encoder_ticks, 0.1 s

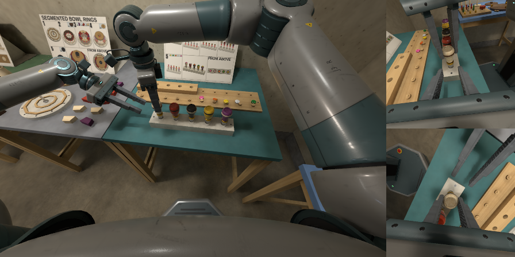R joints 105 -2 -92 89 -76 87 -14, 516 146 106, 0 0 -100, 97 24 0, 39. L joints 83 67 -86 106 -39 63 -74, 525 220 92, -11 -84 -53, -99 13 0, 42. Torso joints 579. Base. Camera 128 2 469, 60 0 -80, 0 -100 0
3237,2026,996,3062,1188,3043,1893,39,2989,2806,1069,3249,1602,2763,1207,42,579,0,0,2048

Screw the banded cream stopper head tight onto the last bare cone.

3266,2023,950,3065,1221,2997,2361,29,2988,2806,1069,3248,1602,2763,1206,42,579,0,0,2048
